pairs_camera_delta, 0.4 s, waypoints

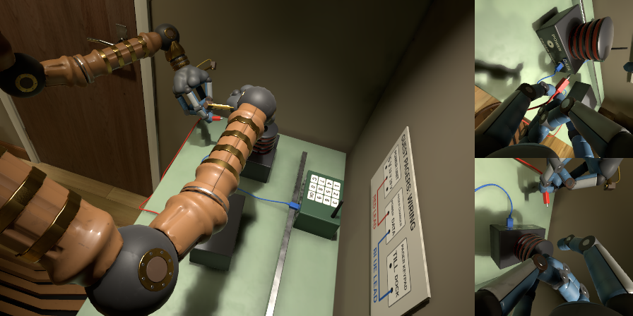R 29 -133 959, -4 -8 100, 78 -63 -2, 0, tips 0 35 115, 22 0 179, 0 -7 139, -23 0 178. L -96 -136 1078, 44 86 26, 89 -37 -28, 0, tips 0 -35 115, 11 1 178, 0 7 139, -10 1 178. Base. Camera 832, 13 -69 -72

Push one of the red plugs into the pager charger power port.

R: position x=+38 y=-20 z=+21 rotation rx=-6.0 ry=+5.1 rz=-15.0 thumb thumb_x=+0 thumb_y=-1 thumb_z=+4 index index_x=+0 index_y=+0 index_z=+0 middle middle_x=+0 middle_y=-5 middle_z=-8 ring ring_x=+0 ring_y=+0 ring_z=+0 | L: position x=+21 y=-3 z=+33 rotation rx=+14.0 ry=+0.3 rz=+10.5 thumb thumb_x=+0 thumb_y=+1 thumb_z=+6 index index_x=-12 index_y=+1 index_z=-7 middle middle_x=+0 middle_y=+6 middle_z=-9 ring ring_x=+12 ring_y=+0 ring_z=-7 | base forward=+0 left=+0 turn_left=+0.0
